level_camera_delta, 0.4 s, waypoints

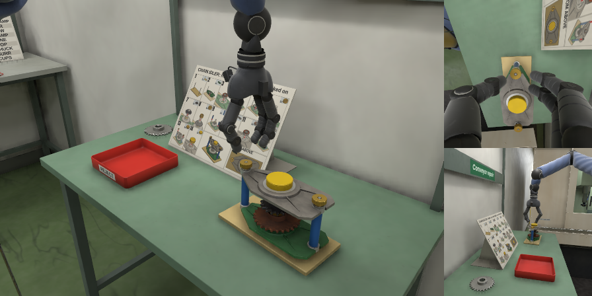R 61 358 777, 0 100 0, 80 0 60, 45, tips 0 -34 176, 15 33 178, -15 33 178. Base. Camera 562, 0 44 90, 100 0 0

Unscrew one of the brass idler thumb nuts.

R501506500500499499500t500500500i500501500m500501500 B500500500
